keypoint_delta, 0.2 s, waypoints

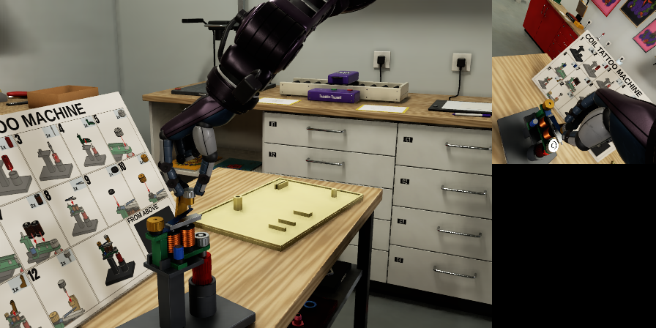R -71 206 639, 0 100 0, -97 0 23, 10, tips 12 27 104, 20 49 106, 5 48 105, -9 36 48, -18 35 43. Base. Camera 402, 0 27 96, 100 0 0

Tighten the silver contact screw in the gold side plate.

R500501500490500502509500498t500503499i500500499m500498499r500499502l501499501 B500500500
